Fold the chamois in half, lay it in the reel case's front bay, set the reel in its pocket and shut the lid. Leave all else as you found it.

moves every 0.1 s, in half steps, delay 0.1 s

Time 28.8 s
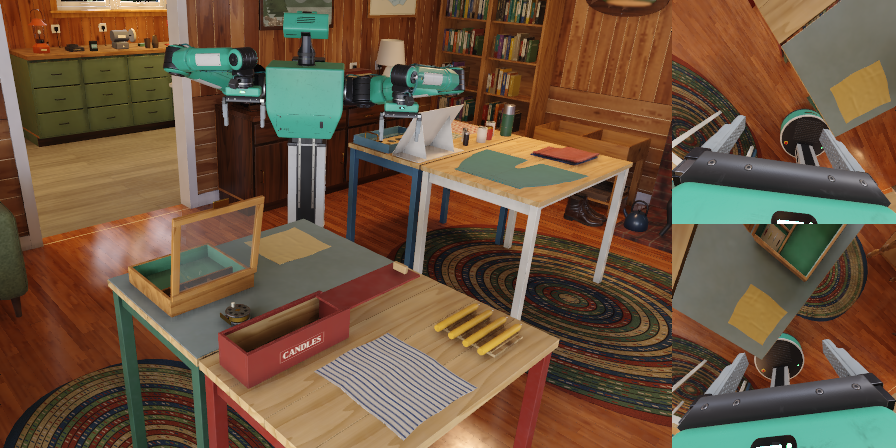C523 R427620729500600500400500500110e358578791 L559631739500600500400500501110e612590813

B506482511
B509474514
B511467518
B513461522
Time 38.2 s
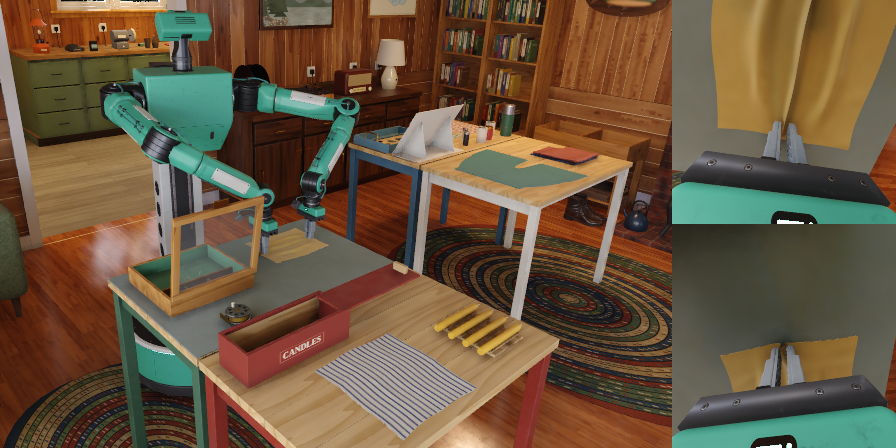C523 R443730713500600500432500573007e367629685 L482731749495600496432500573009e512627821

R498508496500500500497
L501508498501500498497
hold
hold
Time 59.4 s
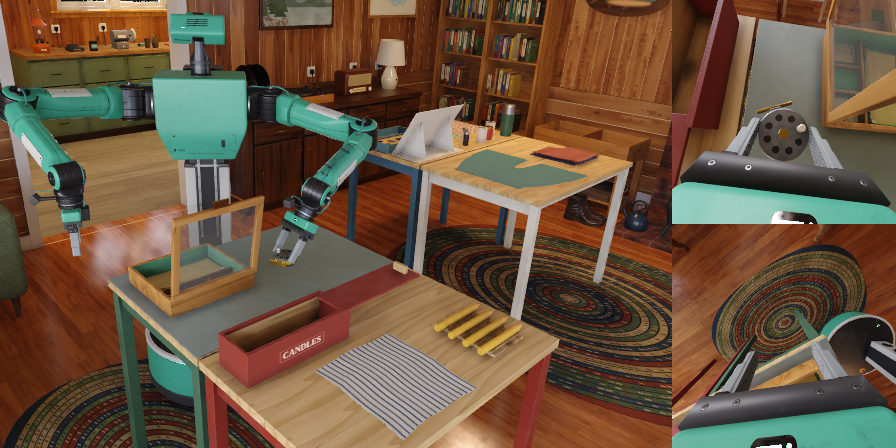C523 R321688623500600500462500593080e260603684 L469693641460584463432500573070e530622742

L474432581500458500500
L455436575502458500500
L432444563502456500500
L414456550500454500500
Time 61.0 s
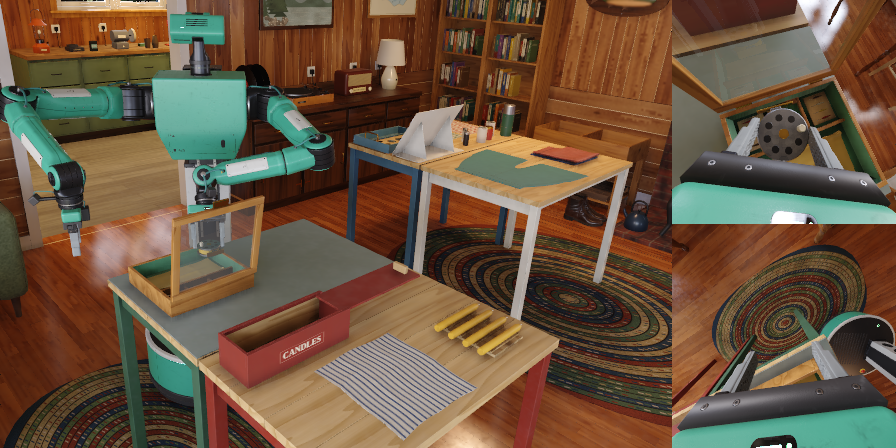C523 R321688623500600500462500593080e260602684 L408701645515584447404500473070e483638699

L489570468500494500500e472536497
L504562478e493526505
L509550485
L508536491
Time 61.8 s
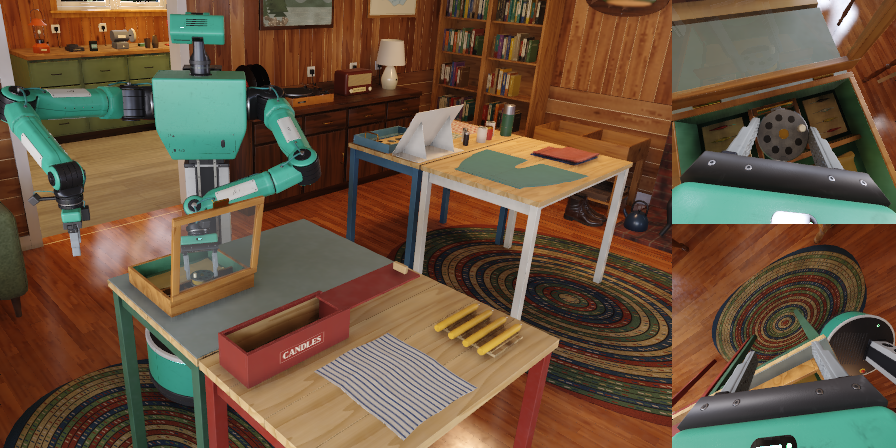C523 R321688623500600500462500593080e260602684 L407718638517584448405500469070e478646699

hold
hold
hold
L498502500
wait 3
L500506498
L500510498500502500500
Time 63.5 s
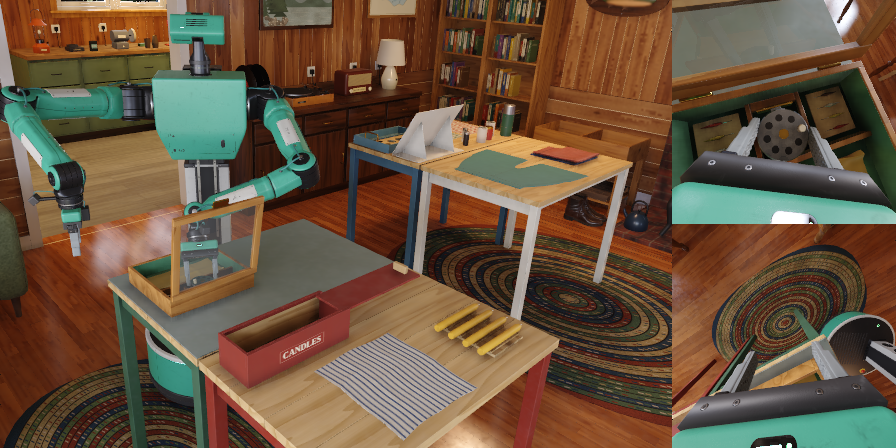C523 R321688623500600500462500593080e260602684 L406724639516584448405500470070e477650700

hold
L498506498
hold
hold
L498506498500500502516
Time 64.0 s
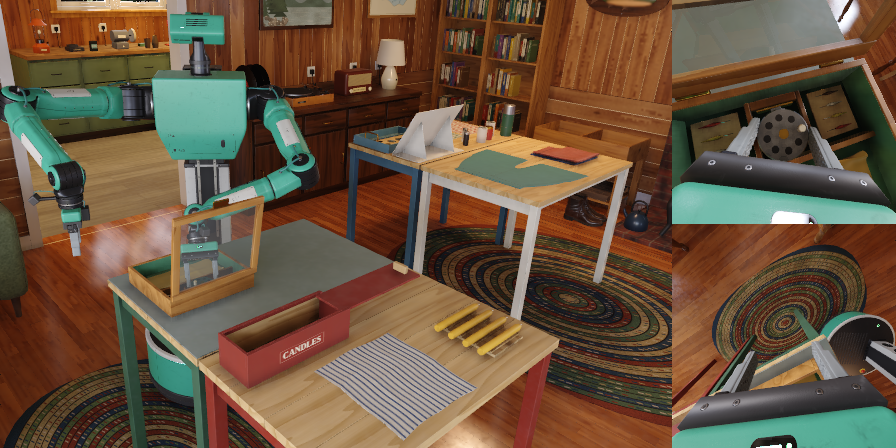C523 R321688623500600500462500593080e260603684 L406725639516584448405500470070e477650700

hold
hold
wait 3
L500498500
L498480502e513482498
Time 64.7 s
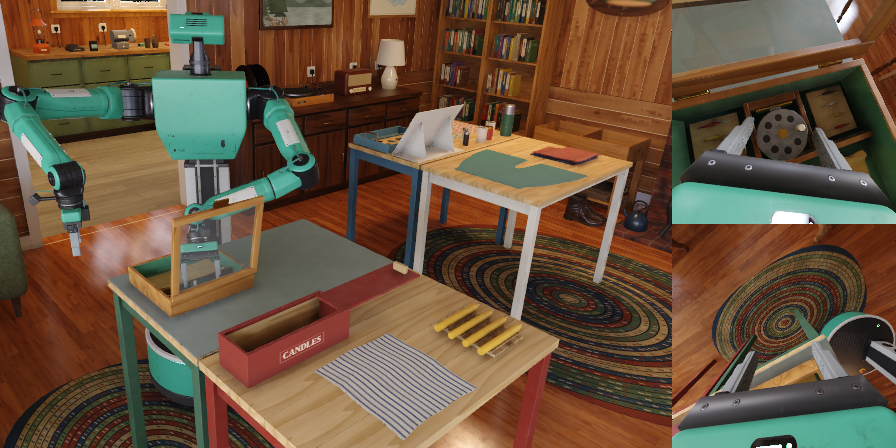C523 R321688623500600500462500593080e260603684 L406725639516584448405500470086e477650700

L493458503e513470494
L491442505e514464492
L493432503504504499500e517460493
L494424499506510499500e523450494
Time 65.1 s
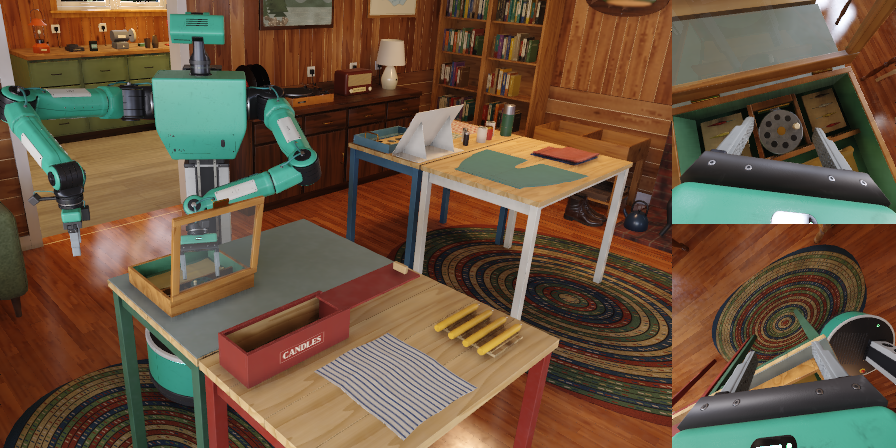C523 R321688623500600500462500593080e260603684 L405715641515584448404499471086e479643698

L497414493512520500500
L502404486520532499500
L504396478525538496500
L500392476525540496500e521422497
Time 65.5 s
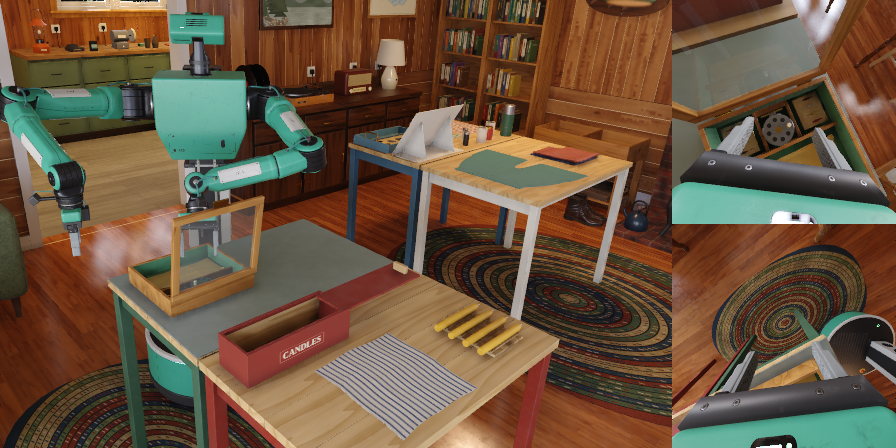C523 R321688623500600500462500593080e260603684 L405695639507589455401502488086e484630697

L500392474523538494500e511420496
L503392470521538494500
L505394468522538492500
L510394465522538490500
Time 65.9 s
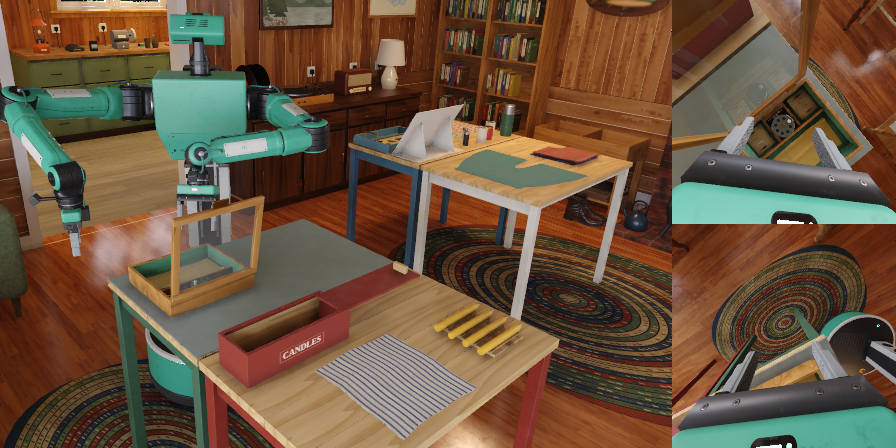C523 R321688623500600500462500593080e260603684 L406671634500595470402506518086e483615696

L516398464520540487500
L527402462521540485500e475434494
L543410461519542481500
L560420459518546479500
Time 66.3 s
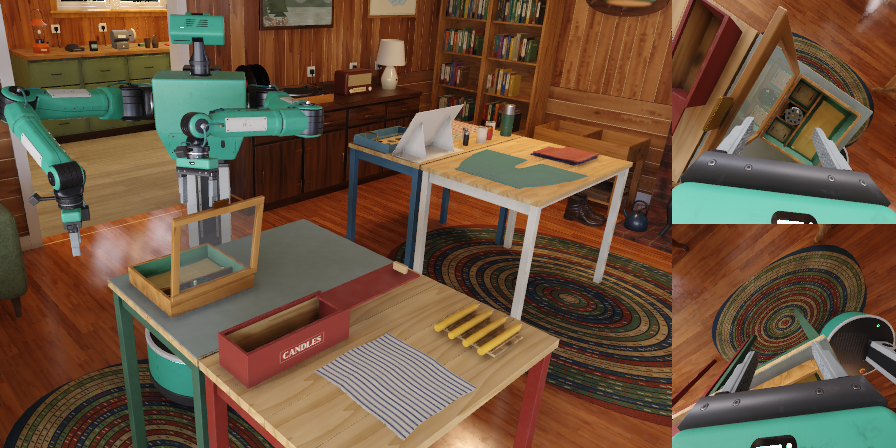C523 R321688623500600500462500593080e260602684 L411648626503599485412510547086e477602694

L565442464516542480500
L560464472513532484500
L542482481508522489500
hold
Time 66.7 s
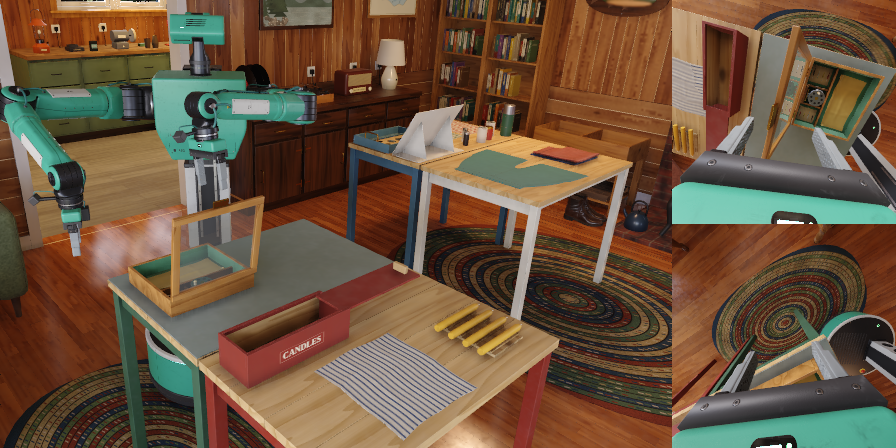C523 R321688623500600500462500593080e260603684 L424636620512599494430513571086e474596693

L503502496
L499504496500500498500
hold
hold
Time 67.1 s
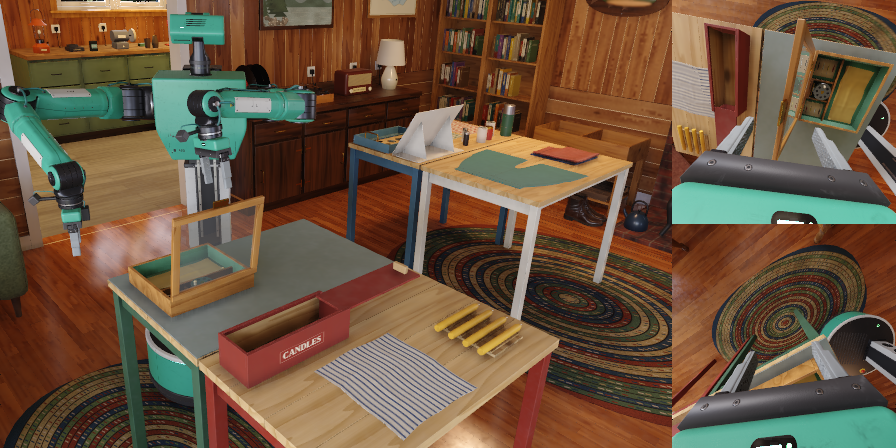C523 R321688623500600500462500593080e260603684 L426636620513599494433513573086e473596693

L499516496498500500465
L501530494
L503542494
L501548492
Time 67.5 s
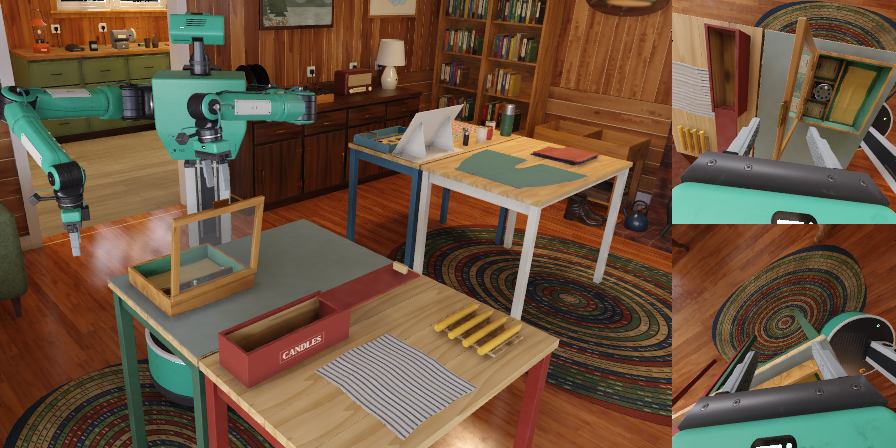C523 R321688623500600500462500593080e260603684 L426639620513599493433514572051e474599693

L501552492e516518503
L499548496e514512502
L481532515498500500500
L461512536496500497500
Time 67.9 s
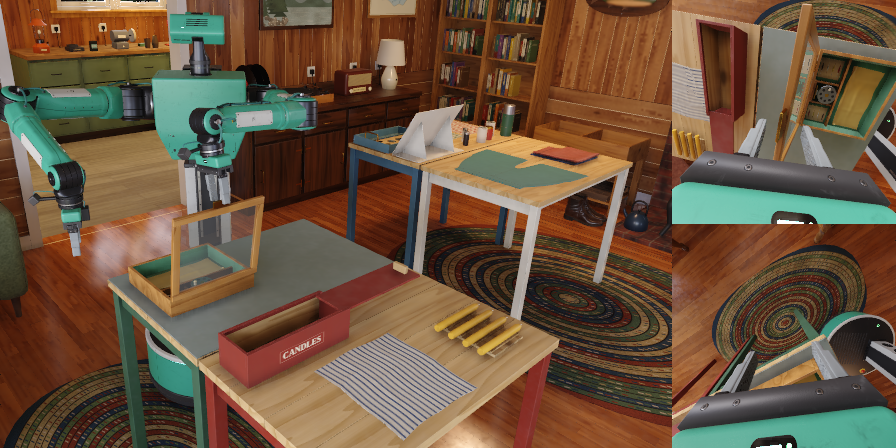C523 R321688623500600500462500593080e260603684 L426649619513599493433514572051e476602693

L451498546494500497500
L447498550492502499500
L447502552492502499500
L447504550490500496500
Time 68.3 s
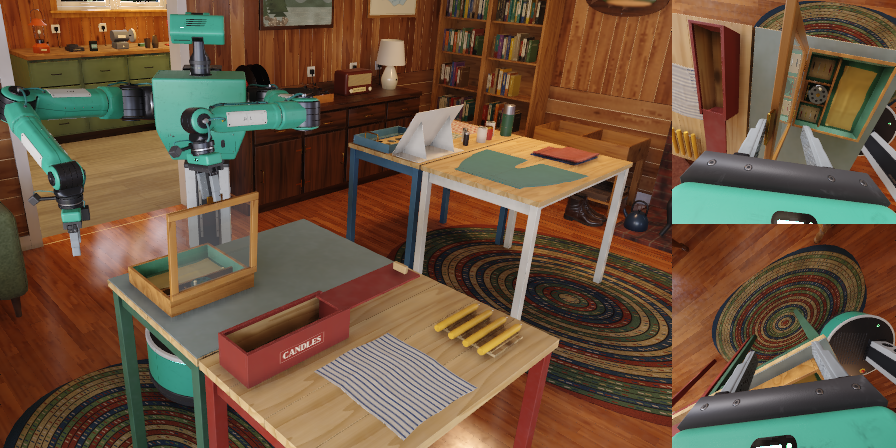C523 R321688623500600500462500593080e260603684 L416649630515598487433519572051e477601694

L449508548485500491500
L451512546478502486500e496480501
L454516543474502483500e484478497
L456520541475502481500e475482494
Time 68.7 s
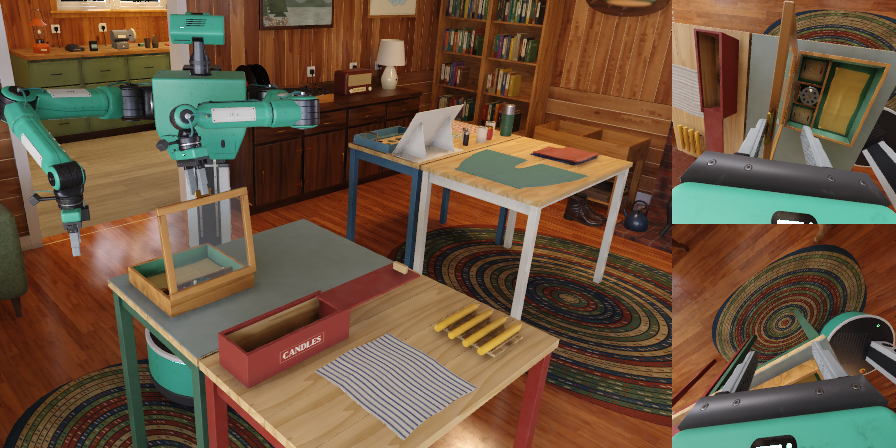C523 R321688623500600500462500593080e260602684 L406650641522594474436534569051e474598693

L454526541475502481500e465490490
L454530543478502484500e461492489
L451540546484502489500
L449552550490504496500
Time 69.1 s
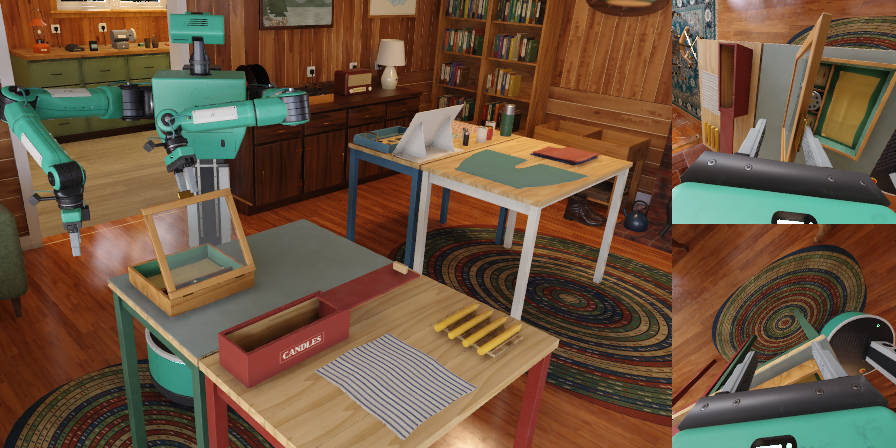C523 R321688623500600500462500593080e261602684 L397655651533584458442554562051e465598690

L448562552496504499500
L451568550498502502500
L451574546497502504500
L454580543497504504500e461540491
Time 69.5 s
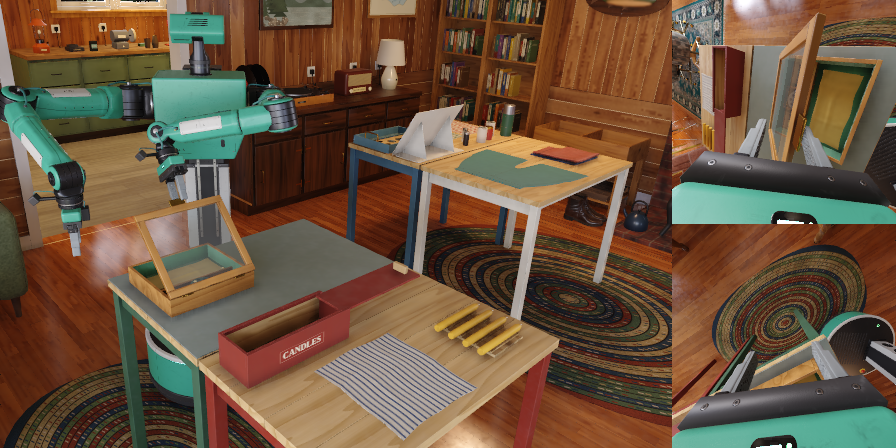C523 R321688623500600500462500593080e261602684 L386668662532582453444556560051e456606688

L459584538497504504500
L464586534
L469590529499502504500
L474590524497504504500
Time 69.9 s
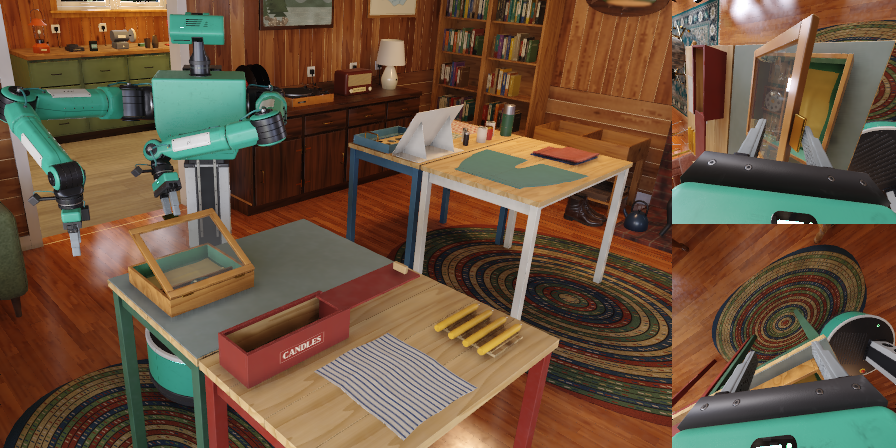C523 R321688623500600500462500593080e260603684 L378686671530582451444556561051e447617686

L481584519e475546502
L484574513498502502500e481540503
L488566508497502504500e487536504
L491562507e491536505
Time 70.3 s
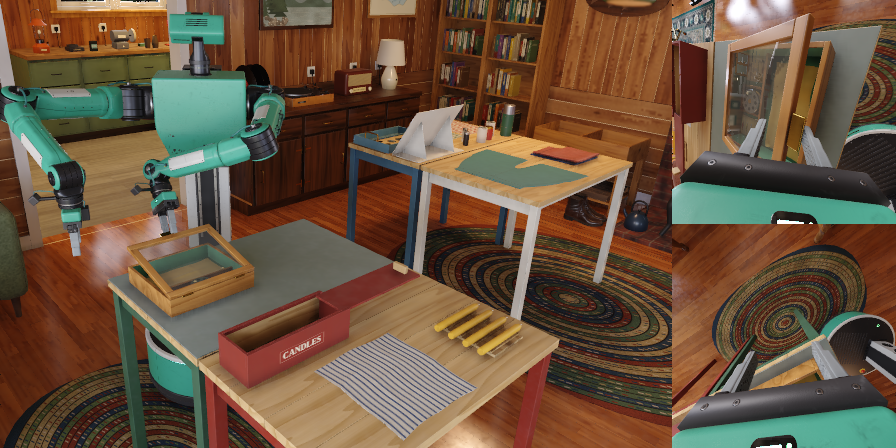C523 R321688623500600500462500593080e261602684 L374703675527582449444557560051e442627687

L493554503500502502500e491528505
L496544501
L493536503
L491530507500502500500
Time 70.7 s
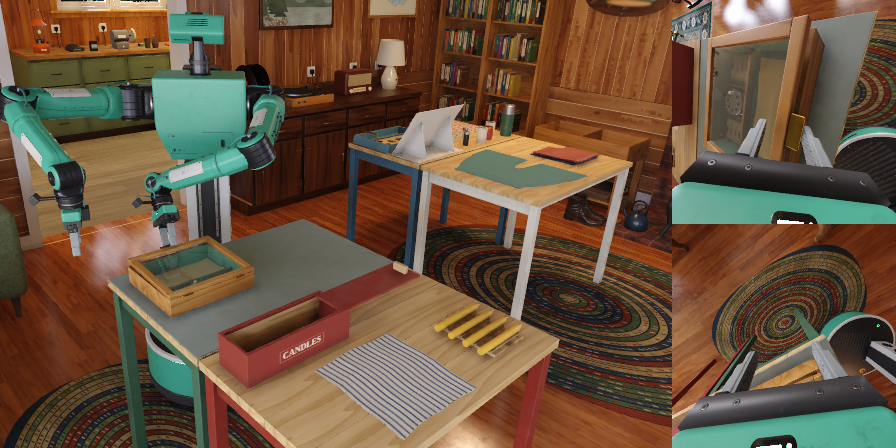C523 R321688623500600500462500593080e261602684 L373713676526582448444556560051e440633688

L483518515
L478506525
L479484537
L488464545
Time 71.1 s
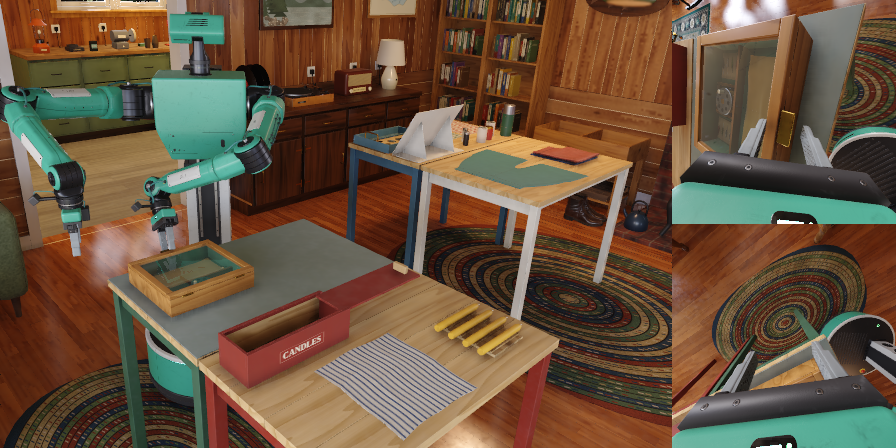C523 R321688623500600500462500593080e261602684 L369716680525581448444556561051e436635689

L505450552e505478495
L525444555e517468493
L545444556
L562444555e538450492
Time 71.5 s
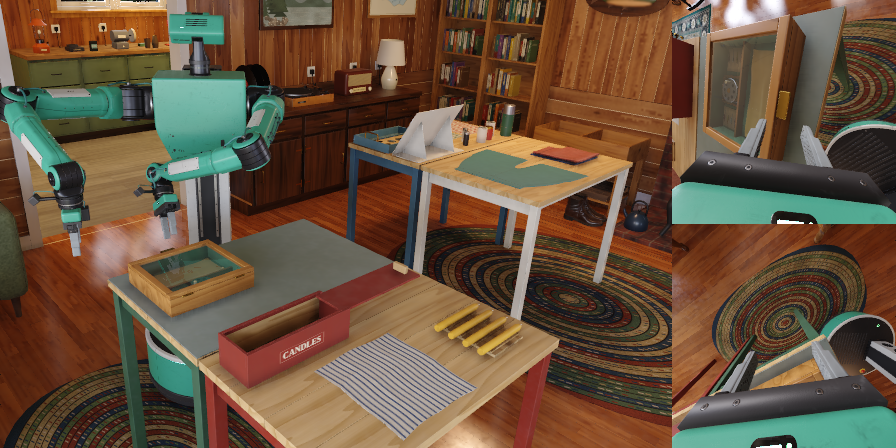C523 R321688623500600500462500593080e261602684 L372704692525581447444556561051e440630687

L568446554e522412492
L568448554e514398492
L557458546e504406499
L543470534e504432501
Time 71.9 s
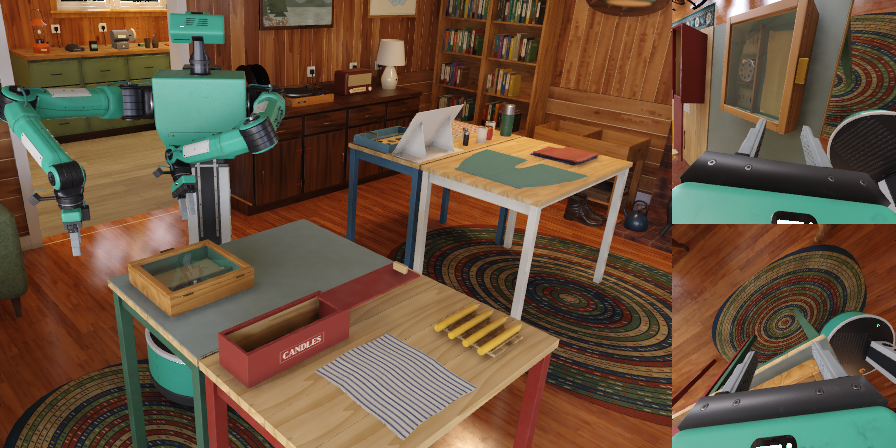C523 R321688623500600500462500593080e261603684 L386692704524581447444556561051e444611686

L522484516e504466501
L508498503
hold
L498502498
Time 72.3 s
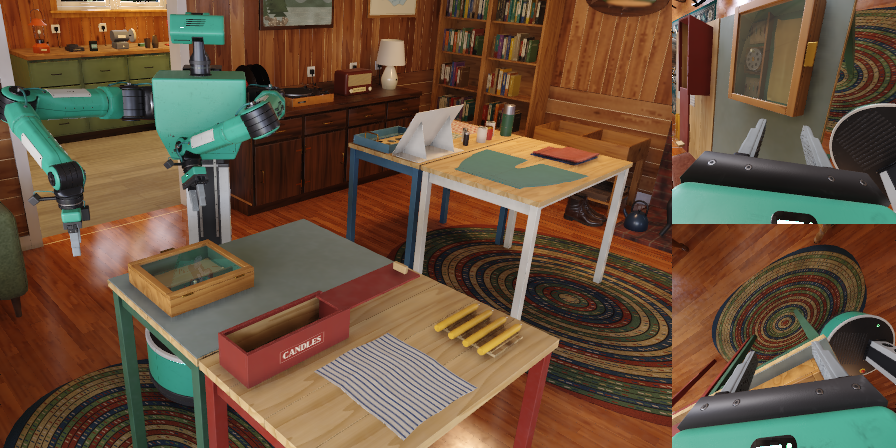C523 R321688623500600500462500593080e261603684 L391689708525581447444556561051e444607686

hold
hold
hold
hold
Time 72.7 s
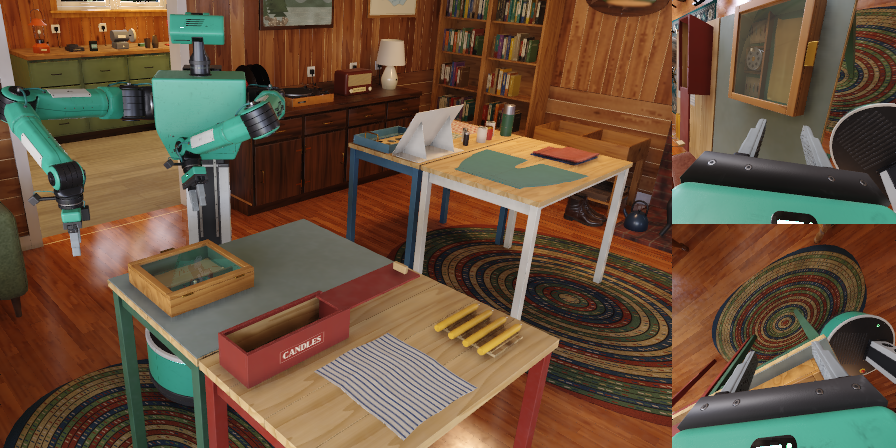C523 R321688623500600500462500593080e261603684 L391689708525581448444556561051e444607686

hold
hold
hold
hold
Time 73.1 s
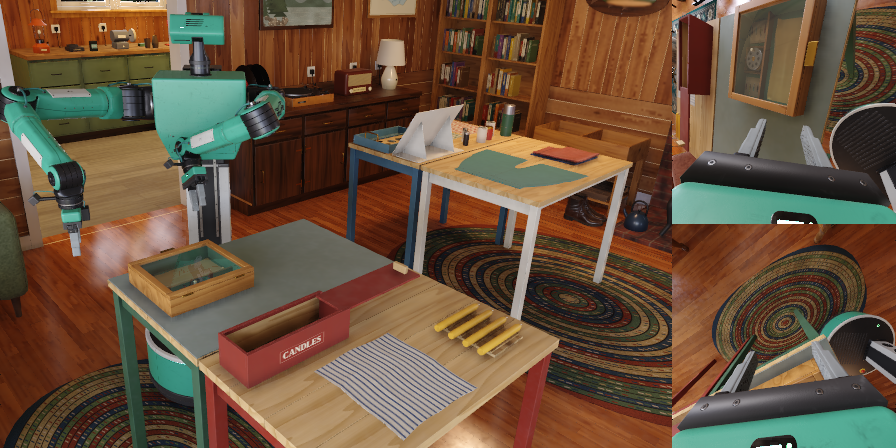C523 R321688623500600500462500593080e261603684 L391689708525581448444556561051e444607686

done
